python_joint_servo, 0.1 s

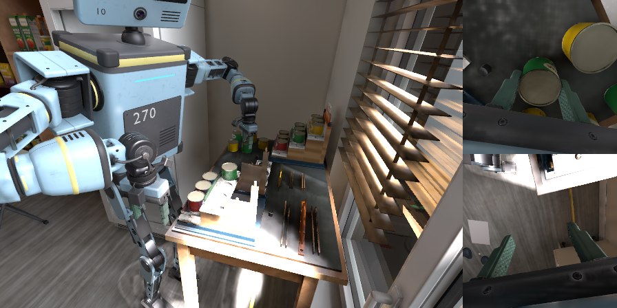R joints 83 63 -89 137 73 -85 -30, 298 -247 108, 0 1 -100, 97 25 0, 77. L joints 76 92 -96 130 70 -67 -84, 257 422 52, 0 1 -100, -80 59 1, 53. Torso joints 502. Base. Camera 720 -542 551, -44 77 -46, 86 51 2
right.servo_j([1.454, 1.097, -1.557, 2.383, 1.280, -1.487, -0.527])
right.gripper.move(0.077)
left.servo_j([1.334, 1.606, -1.673, 2.268, 1.214, -1.163, -1.469])
left.gripper.move(0.053)
torso.move(0.502)
base.move(0.000, 0.000, 0.000)

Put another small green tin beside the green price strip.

left.servo_j([1.358, 1.634, -1.634, 2.298, 1.258, -1.210, -1.486])
left.gripper.move(0.043)
